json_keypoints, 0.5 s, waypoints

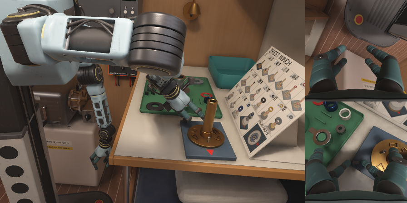R 509 -73 931, 59 22 -78, 36 -93 0, 112, tips 19 -80 124, 19 80 124, -19 21 131, -19 -22 131. L 159 202 462, -20 2 -98, -90 -40 18, 46, tips 19 31 131, 19 -31 131, -19 -31 131, -19 31 131. Base. Camera 228 -750 1358, 18 86 -47, 98 -18 5
{"right": {"points": [438.8, -99.9, 1023.8, 486.0, -11.5, 930.5, 532.8, -134.6, 930.6], "thumb": [18.6, -79.8, 124.2], "index": [18.6, 79.6, 124.3], "middle": [-18.6, 21.3, 130.9], "ring": [-18.6, -21.6, 130.7]}, "left": {"points": [183.0, 199.3, 580.0, 129.1, 188.7, 468.3, 188.9, 215.0, 456.6], "thumb": [18.6, 31.2, 131.3], "index": [18.6, -31.3, 131.0], "middle": [-18.6, -31.3, 131.0], "ring": [-18.6, 31.2, 131.0]}, "base": [0.0, 0.0, 0.000]}

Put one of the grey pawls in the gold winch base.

{"right": {"points": [439.1, -100.4, 1019.9, 486.4, -12.0, 926.6, 533.1, -135.2, 926.6], "thumb": [18.6, -79.9, 124.1], "index": [18.6, 79.8, 124.2], "middle": [-18.6, 14.3, 131.9], "ring": [-18.6, -14.7, 131.7]}, "left": {"points": [182.8, 199.4, 580.2, 128.8, 188.6, 468.5, 188.7, 215.0, 456.8], "thumb": [18.6, 31.4, 131.3], "index": [18.6, -30.9, 131.6], "middle": [-18.6, -30.9, 131.6], "ring": [-18.6, 31.6, 131.6]}}
